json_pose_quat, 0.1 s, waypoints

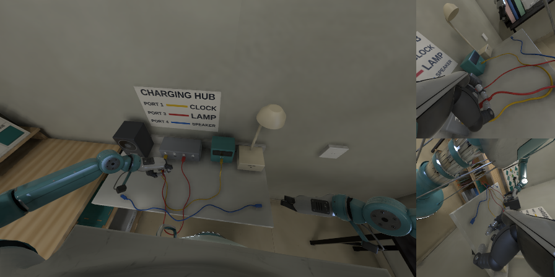R 292 -279 95, 41 1 -91, -2 100 0, 14, tips 18 26 107, 17 67 108, 7 44 74. L 362 233 57, 6 -12 -99, -52 84 -13, 0, tips 18 -37 106, 20 -56 108, 7 -45 63. Base. Camera 116 8 632, 63 7 -77, 11 -99 0
{"right": {"position": [0.292, -0.279, 0.095], "rotation": [0.209, -0.007, 0.978, 0.003], "gripper": 0.014, "thumb": [0.018, 0.026, 0.107], "index": [0.017, 0.067, 0.108], "middle": [0.007, 0.044, 0.074]}, "left": {"position": [0.362, 0.233, 0.057], "rotation": [0.015, -0.273, 0.960, -0.065], "gripper": 0.000, "thumb": [0.018, -0.037, 0.106], "index": [0.020, -0.056, 0.108], "middle": [0.007, -0.045, 0.063]}, "base": [0.000, 0.000, 0.000]}

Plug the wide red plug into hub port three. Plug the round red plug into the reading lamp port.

{"right": {"rotation": [0.215, -0.008, 0.976, 0.002], "thumb": [0.019, 0.026, 0.107], "middle": [0.007, 0.044, 0.073]}, "left": {"position": [0.393, 0.185, 0.055], "rotation": [-0.021, -0.137, 0.986, -0.089], "gripper": 0.001, "thumb": [0.019, -0.049, 0.099], "index": [0.022, -0.042, 0.098], "middle": [0.007, -0.045, 0.062]}}
